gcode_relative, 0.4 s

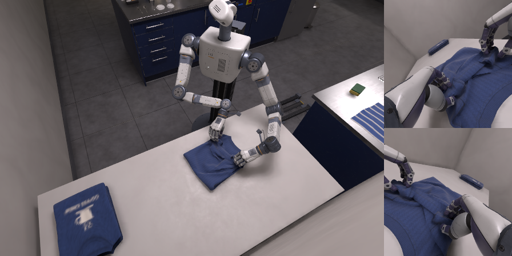R 461 190 51, 33 21 -92, 93 -20 30, 24, tips 15 27 124, 21 66 125, 4 66 125, -12 67 121, -27 68 109. L 541 358 51, 13 -31 -94, -71 63 -31, 24, tips 15 -27 124, 21 -66 125, 4 -66 125, -12 -66 122, -27 -68 109. Base. Camera 1190 385 1183, -52 -28 -81, -47 88 0

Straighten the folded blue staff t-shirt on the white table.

T1 G91 G1 X-7.5 Y0.3 Z18.9 A-0.5 B0.9 C0.0 S31.5
T1 M100 (thumb) -0.2 -2.3 0.2
T1 M100 (index) 0.0 3.0 0.0
T1 M100 (middle) 0.0 3.0 0.0
T1 M100 (ring) 0.0 3.2 0.2
T1 M100 (little) -0.2 3.0 0.0
T2 G91 G1 X-3.8 Y5.4 Z18.9 A1.3 B0.7 C0.6 S32.0
T2 M100 (thumb) 0.7 3.1 0.4
T2 M100 (index) 0.0 -2.0 0.4
T2 M100 (middle) 0.0 -2.6 0.4
T2 M100 (ring) 0.0 -3.4 0.0
T2 M100 (little) -0.1 -4.3 0.1
